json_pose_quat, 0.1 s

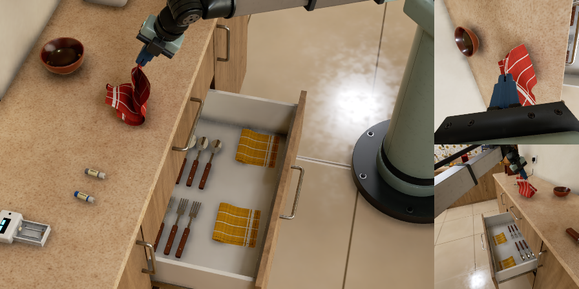R 1000 -140 597, 38 -37 -85, -60 60 -53, 2. Camera 1451 991 1770, -31 -54 -78, -86 51 -1
{"arm": {"position": [1.000, -0.140, 0.597], "rotation": [0.106, -0.369, 0.887, -0.255], "gripper": 0.002}}

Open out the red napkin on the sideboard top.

{"arm": {"position": [1.006, -0.146, 0.603], "rotation": [0.101, -0.371, 0.891, -0.242], "gripper": 0.000}}
